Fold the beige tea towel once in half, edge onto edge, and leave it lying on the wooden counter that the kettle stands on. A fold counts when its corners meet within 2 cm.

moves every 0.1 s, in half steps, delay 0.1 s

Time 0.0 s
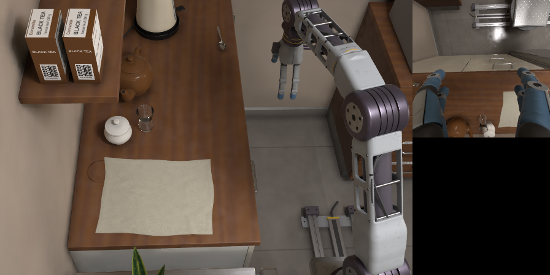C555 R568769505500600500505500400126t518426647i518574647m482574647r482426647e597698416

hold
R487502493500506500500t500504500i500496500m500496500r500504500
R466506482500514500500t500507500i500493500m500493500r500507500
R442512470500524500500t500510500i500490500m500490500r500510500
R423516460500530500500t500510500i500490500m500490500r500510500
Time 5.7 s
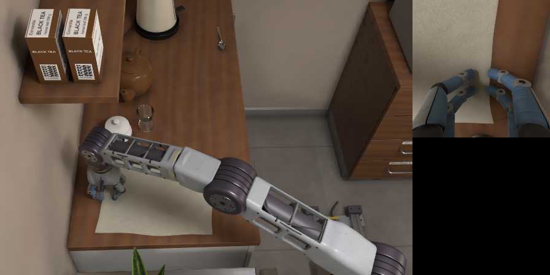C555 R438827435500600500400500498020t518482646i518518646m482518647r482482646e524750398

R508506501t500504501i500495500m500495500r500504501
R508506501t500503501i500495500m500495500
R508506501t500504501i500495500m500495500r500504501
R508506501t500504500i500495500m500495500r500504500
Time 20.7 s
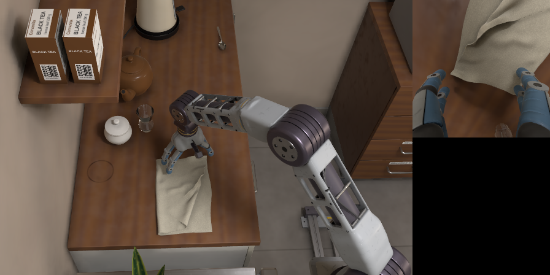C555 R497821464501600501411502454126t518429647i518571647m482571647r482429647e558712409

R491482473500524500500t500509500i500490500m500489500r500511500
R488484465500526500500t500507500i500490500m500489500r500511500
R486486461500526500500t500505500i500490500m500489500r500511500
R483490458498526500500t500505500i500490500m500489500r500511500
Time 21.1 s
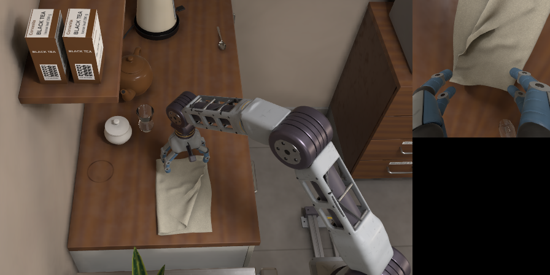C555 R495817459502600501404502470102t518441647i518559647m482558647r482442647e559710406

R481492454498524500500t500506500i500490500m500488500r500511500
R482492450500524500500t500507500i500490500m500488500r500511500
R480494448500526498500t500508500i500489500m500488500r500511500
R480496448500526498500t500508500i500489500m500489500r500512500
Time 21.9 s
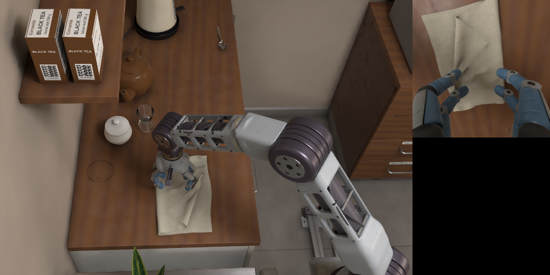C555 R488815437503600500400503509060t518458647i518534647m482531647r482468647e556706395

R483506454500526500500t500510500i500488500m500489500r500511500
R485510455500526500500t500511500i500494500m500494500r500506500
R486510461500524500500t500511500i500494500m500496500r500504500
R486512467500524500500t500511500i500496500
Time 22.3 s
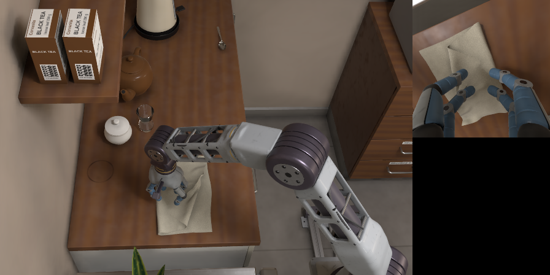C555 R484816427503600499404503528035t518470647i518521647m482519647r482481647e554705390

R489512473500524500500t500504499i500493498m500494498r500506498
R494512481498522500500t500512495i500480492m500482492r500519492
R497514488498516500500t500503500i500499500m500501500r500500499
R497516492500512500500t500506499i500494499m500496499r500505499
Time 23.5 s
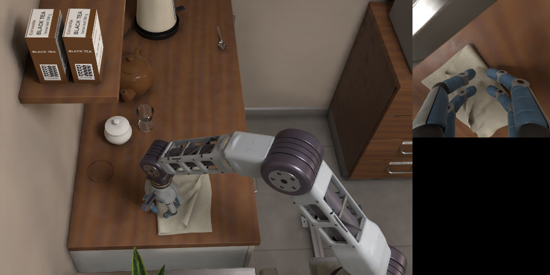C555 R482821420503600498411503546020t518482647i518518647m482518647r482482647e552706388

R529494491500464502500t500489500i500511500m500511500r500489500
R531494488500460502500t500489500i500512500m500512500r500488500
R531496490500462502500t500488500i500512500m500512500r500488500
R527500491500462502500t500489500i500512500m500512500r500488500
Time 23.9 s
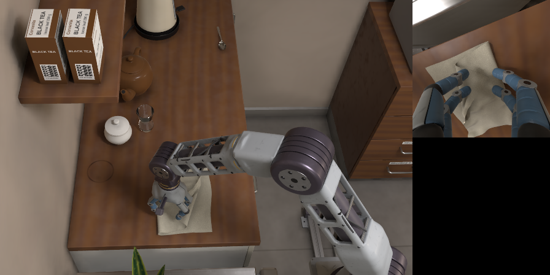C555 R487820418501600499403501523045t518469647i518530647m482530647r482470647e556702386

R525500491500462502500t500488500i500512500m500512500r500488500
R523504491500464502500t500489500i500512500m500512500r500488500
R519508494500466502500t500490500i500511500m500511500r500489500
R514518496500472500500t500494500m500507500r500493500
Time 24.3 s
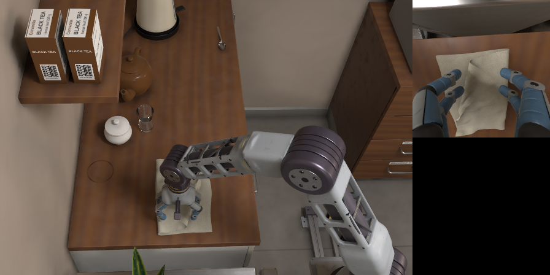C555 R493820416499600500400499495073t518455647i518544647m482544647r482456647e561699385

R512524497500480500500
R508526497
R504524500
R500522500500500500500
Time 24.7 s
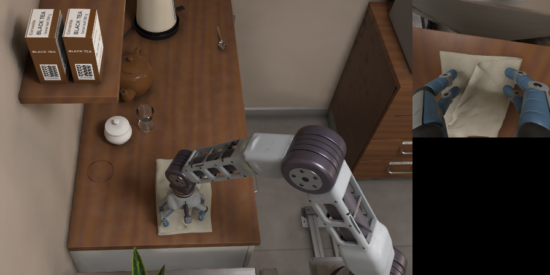C555 R496824415499600499402499479086t518449647i518551647m482551647r482450647e560699385

R498518500
R500510500
R500508500
hold
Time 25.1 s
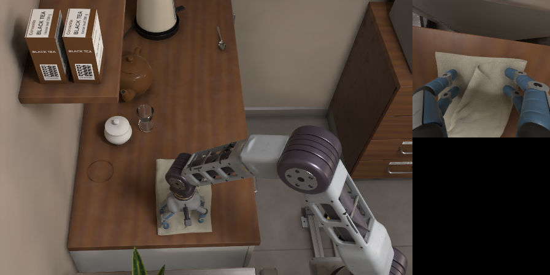C555 R495827415499600500402499479086t518449647i518551647m482551647r482449646e559700386

hold
R494506499t500498500i500503500m500503500r500498501
R490506499t500494499i500507499m500508499r500493500
R490506499t500493500i500510499m500511499r500492500
R494504499i500510499m500510499r500493500
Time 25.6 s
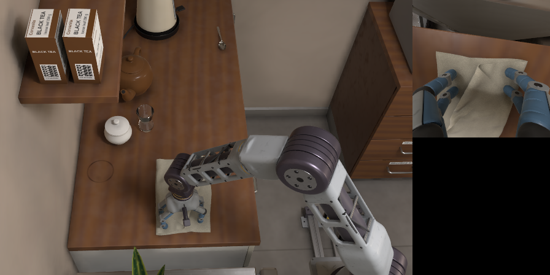C555 R494827415499600500402499480089t518447647i518552647m482552647r482445647e558701386

R498498498i500508499r500494500
R500488498i500502500m500500501
R500470500i500498501m500498501r500499500
R500458500r500503500
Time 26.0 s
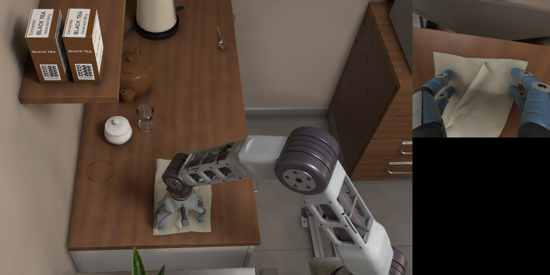C555 R494826415499600500402499479105t518442647i518562646m482562646r482438647e558701385

R500470500i500497501m500498500
Ri500498500
R500498500
R500498500
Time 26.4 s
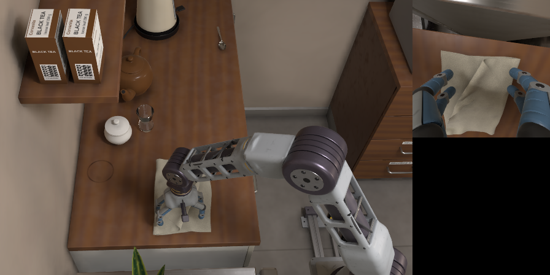C555 R494821415499600499402499479101t518441647i518559647m482559647r482441646e561699384

Ri500499500m500499500r500502500
R498500500500504500500t500504500i500496500m500495500r500506500
R498500500498510500500t500507500i500492500m500492500r500509500
R494498501498516498500t500510500i500490500m500489500r500511500
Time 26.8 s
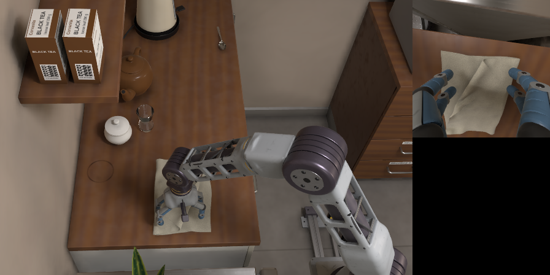C555 R493820415499600499402499481099t518442647i518557647m482557647r482443646e561699384

R490498503498520498500t500509500i500489500m500489500r500511500
R486498504496522498500t500507500i500488500m500488500r500512500
R482498504496522498500t500505500i500488500m500488500r500512500
R478496504496522500500t500505500i500488500m500488500r500512500
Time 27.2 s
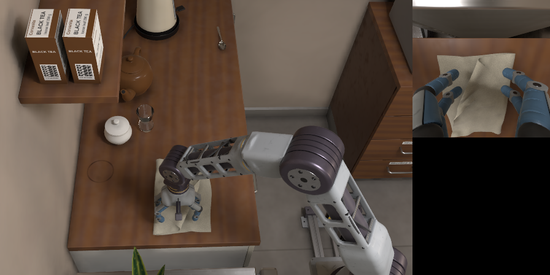C555 R491820415500600497400500494076t518453647i518545647m482545647r482455646e559700385

R477496507496522500500t500506500i500488500m500488500r500512500
R477498507496522498500t500508500i500488500m500488500r500512500
R473500507496522498500t500509500i500488500m500488500r500512500
R472502505496522500500t500510500i500488500m500488500r500512500
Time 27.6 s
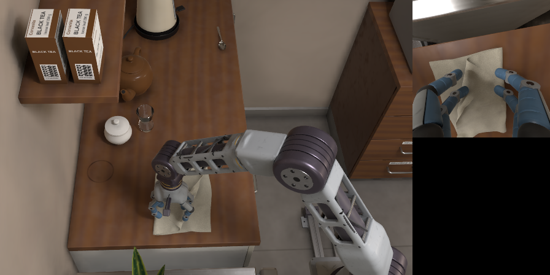C555 R487819416500600494401500511055t518460647i518531647m482531647r482469647e556702387

R475504507496522500500t500511500i500489500m500490500r500510500
R477504507496522498500t500511500i500495500m500495500r500505500
R478506504498522498500t500511500i500496500m500496500r500504500
R482510504498520498500t500505500r500501500
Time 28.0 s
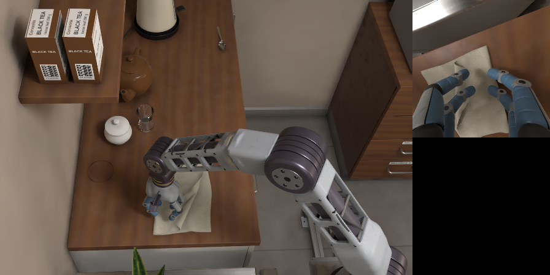C555 R481820418499600491404502527030t518473647i518519647m482519647r482481647e553706389

R486510504496518500500t500507498i500487496m500487496r500513496
R490514503498514500500t500502500i500499500m500499500r500501500
R492518501500508500500t500502499i500498499m500498499r500502499
R496520500t500510497i500490496m500490496r500510496
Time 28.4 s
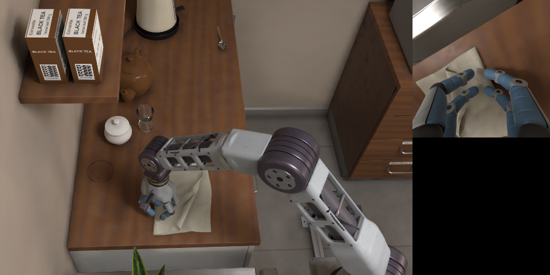C555 R478822418499599490408503540014t518481646i518512645m482511645r482488645e550709390

R498518500t500502500i500503501m500504501r500496501
R500516500t500500501r500495502
R500514500i500509503m500509503
R500508500
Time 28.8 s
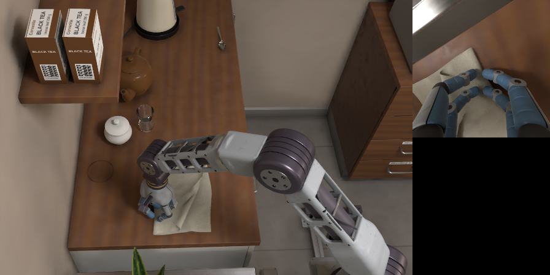C555 R477826418499599490409503541012t518485646i518512645m482513646r482487645e548711391

hold
Rm500503501
Rr500497501
R502504500t500498500i500502500m500506501r500495501
R506504497t500495500i500505500m500511501r500490501
R511504495500500502500t500492500i500509500m500516501r500485501
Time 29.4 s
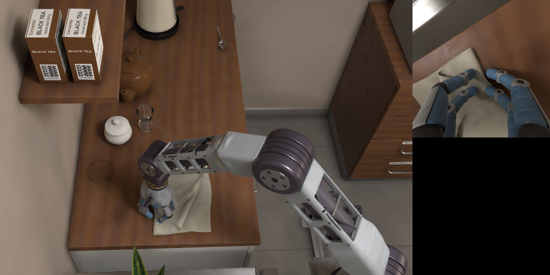C555 R477827418499599490409503541018t518483646i518517647m482515646r482485646e548711391

R513504494t500490500i500511500m500520501r500480501
R513504494t500489500i500512500m500523500r500478500
R511504495t500488500i500512500m500524500r500476499
R513504494t500488500i500512500m500526499r500476498
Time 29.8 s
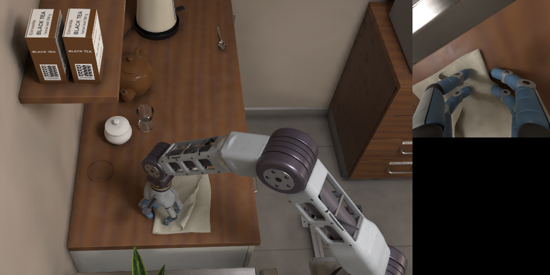C555 R480827417498600490409502541040t518472647i518528647m482529646r482470646e550709390

R513504494t500489500i500512500m500526498r500478498
R511504493t500489500i500512500m500525498r500481498
R513504492t500489500i500512500m500521497r500496501
R513502494t500488500i500512500m500517498r500501502
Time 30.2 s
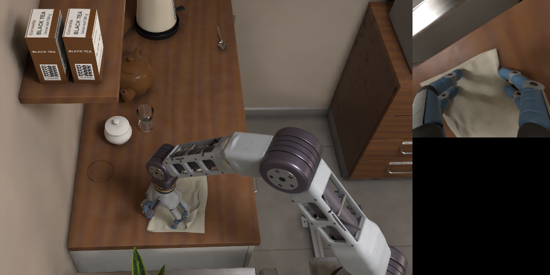C555 R482827416498600491409502541068t518458647i518542647m482555644r482444644e551707390

R513502494t500488500i500513500m500514498r500502503
R511500495500500502500t500489500i500513499m500506500r500496502
R511502495t500489500i500512500m500497503r500490501
R513504494t500489500i500511500m500495504r500485500
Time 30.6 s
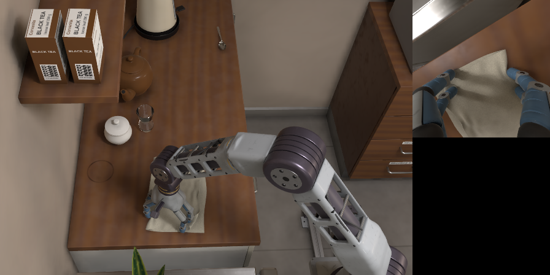C555 R485827415497600490409502541098t518443647i518557647m482573642r482443647e553706389

R513504492i500511500m500499503r500482498
R513502492t500490500i500510500m500504502r500482497
R513502492i500506500r500487497
R513500494m500502501r500495499
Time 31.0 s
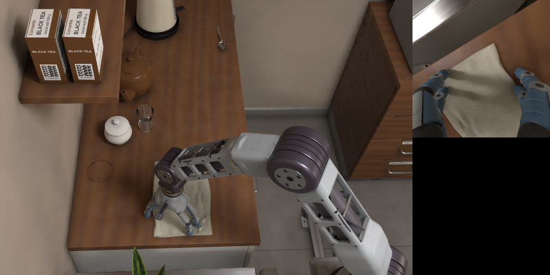C555 R488827414497600491409501541124t518431647i518571647m482573646r482423645e555704388

R509500495r500506502
R508500497r500509503
R509494495m500498501
R515486492r500504501
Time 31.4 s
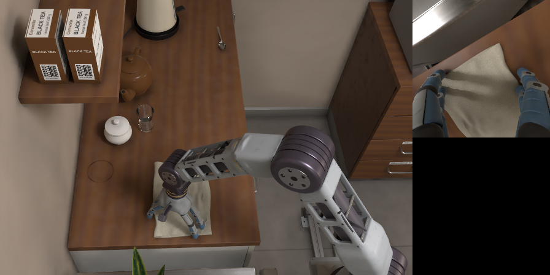C555 R490827412497600491409501541126t518426647i518574647m482576646r482422646e556703387

R523480489m500498501
R525478489m500499500
R515486494
R506496497
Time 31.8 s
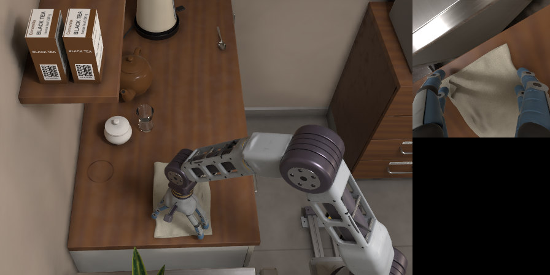C555 R494823411497599491409501541126t518426647i518574647m482574647r482426647e561699385

hold
hold
R500494500502500498500t500501500i500498500m500498500r500502500
R500488502504502498500t500505500i500495500m500495500r500505500
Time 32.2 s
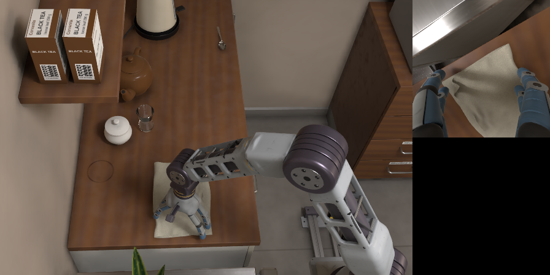C555 R495823410497600491409501541126t518426647i518574647m482574647r482427647e561699385

R499482506506502497500t500508500i500492500m500492500r500508500
R499478510508502497500t500510500i500490500m500490500r500510500
R500480514509502495500t500510500i500490500m500489500r500511500
R500486516509502495500t500508500i500489500m500489500r500511500
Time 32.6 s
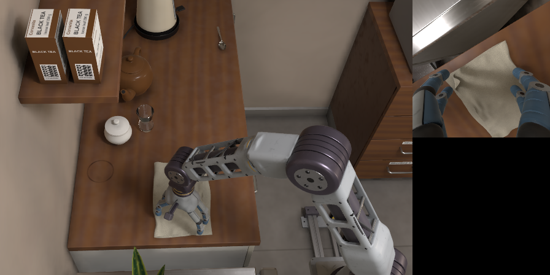C555 R495819412499600496409501542112t518436647i518564647m482564647r482437647e562697384

R498492518509502495500t500506500i500489500m500489500r500511500
R498494520510502497500t500505500i500489500m500489500r500511500
R498500520509502495500t500506500i500489500m500489500r500511500
R498502518509500495500t500507500i500491500m500496500r500504500
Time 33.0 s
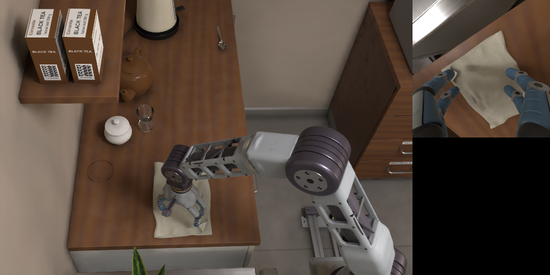C555 R495817416502600502410501544090t518445647i518551647m482551647r482450647e562697383

R498508514510500497500t500508500i500496500m500496500r500504500
R499510510508502497500t500508500i500497500m500496500r500503500
R501514506506502497500t500499500i500495500m500494500r500506500
R500516504504500498500t500510499i500478497m500479497r500522497
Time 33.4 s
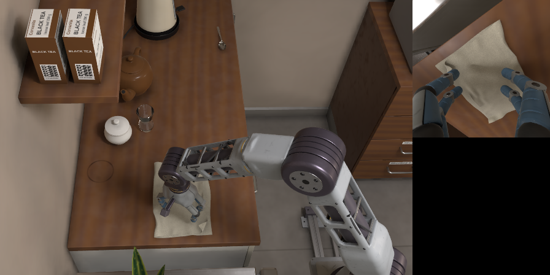C555 R495819419505600508411501545075t518454647i518545647m482545647r482455647e560699384

R500524502t500499500i500499500m500499500r500501500
R498528502502500500500t500503499i500504500
R500526500t500502500i500508501m500507501r500493501
R500522500t500501500i500506500m500505500r500495500
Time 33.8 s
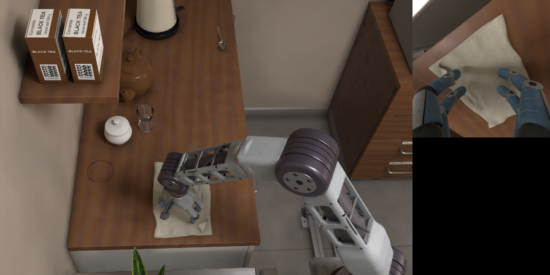C555 R495824420506599510411501545068t518456647i518540647m482540647r482460647e558701384

R500518500
R502514500t500499500
Ri500501500
hold
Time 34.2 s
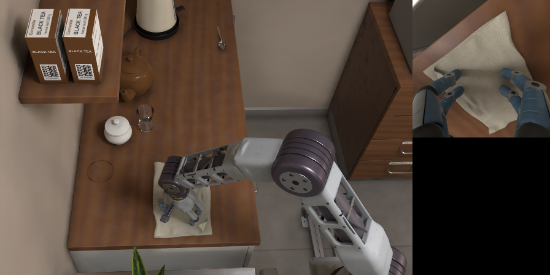C555 R495827420506599510411501545070t518457647i518543646m482543647r482457647e556702385

R500506500
Ri500501500
Rt500498500i500503500m500502500r500498500
R506506497t500494500i500507501m500505500r500495500
R511506495t500489500i500512501m500508500r500492500
R513504492t500484499i500517500m500511500r500489500
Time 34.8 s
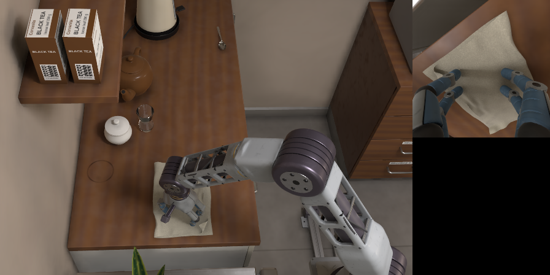C555 R495827419505599510411500545074t518455647i518545646m482546647r482455647e556702385

R513506492t500482499i500520499m500512500r500488500
R513506494t500484498i500522498m500512500r500488500
R513504494t500487499i500521497m500512500r500488500
R511504495t500489499i500520496m500511500r500488500
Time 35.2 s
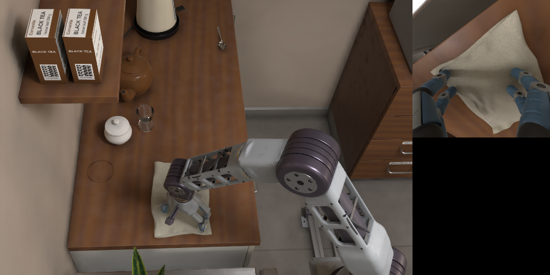C555 R498827418505599510411500545114t518435646i518565646m482559647r482441647e558701384

R511502493t500490500i500519495m500511500r500488500
R513502492i500516495m500509500r500491500
R513502494i500510497
R510502497t500500501i500493504m500502500
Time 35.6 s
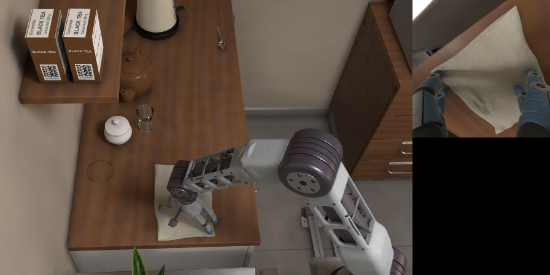C555 R501827417506599510411501545126t518424645i518587641m482573647r482426647e559700383

R506500497t500502501i500487506
R502494498t500503501i500487505
R500486500
R500474500i500496499
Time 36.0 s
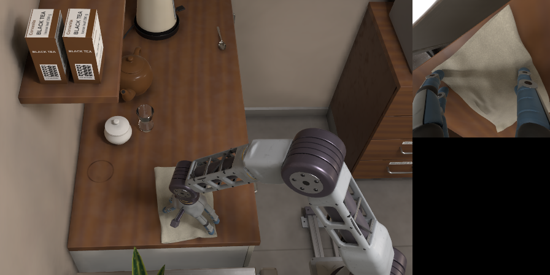C555 R502826416506599510411501545126t518425646i518575648m482574647r482426647e560699383

R500464500i500500499
R500474500i500501499
Ri500502500
hold
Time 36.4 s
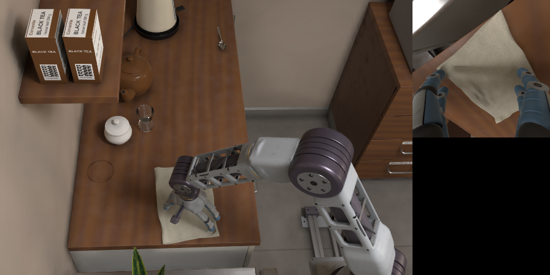C555 R502821416506599510411501545126t518426647i518573647m482574647r482426647e563697382

hold
R500498502500492500500t500504500i500496500m500497500r500504500
R498494502500480500500t500507500i500492500m500493500r500507500
R499490508500470500500t500510500i500489500m500490500r500510500
R497490512500464500500t500511500i500489499m500490499r500510499
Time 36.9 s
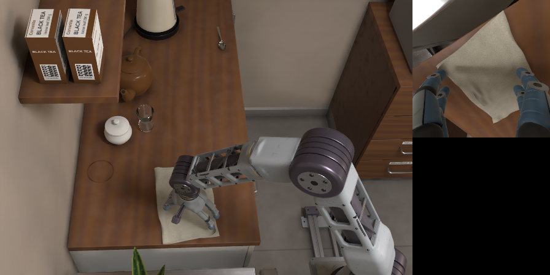C555 R502820417505599511408501538124t518430647i518570647m482570647r482430647e564696381

R496490519500462500500t500509500i500489499m500490499r500510499
R493492525500462500500t500506500i500490500m500490500r500510500
R491492529500462500500t500505500i500490500m500489500r500510500
R492494533500462500500t500505500i500489500m500488500r500511500
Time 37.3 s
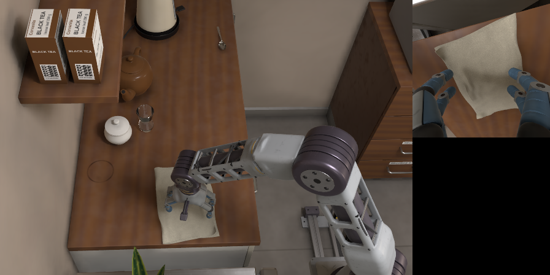C555 R501818421502599512401501512098t518442647i518556646m482558646r482442647e565696382

R492494535500462500500t500506500i500488500m500488500r500511500
R490494537500462500500t500507500i500495500m500495500r500505500
R490496539502462500500t500508500i500495500m500495500r500505500
R491498541502462500500t500508500r500504500
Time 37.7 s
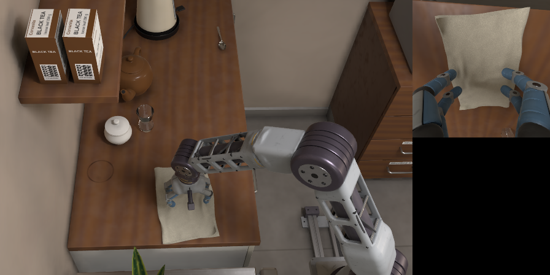C555 R498817428499599511401501483080t518449647i518545647m482545647r482454647e565697386

R491500541500462500500t501500500i500493500m500493500r500507500
R490500539500462500500t500510499i500478497m500478497r500522497
R490502537500462500500t500499500i500500501m500499500r500501500
R490504537500462500500t500503500i500505500m500505500r500496500
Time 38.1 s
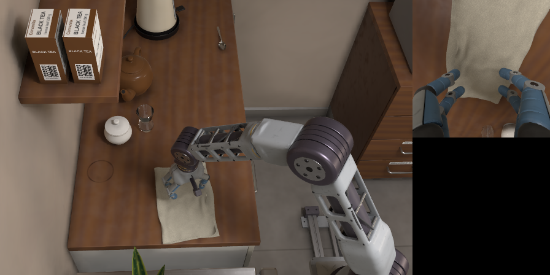C555 R496817437495599511410501455066t519455647i518537646m482537646r482462646e564699390

R492506533500462500500t500502500i500508501m500508501r500493501
R493506529502462500500t500501500i500506500m500506500r500495500
R493506525502464500500
R496510521500468500500
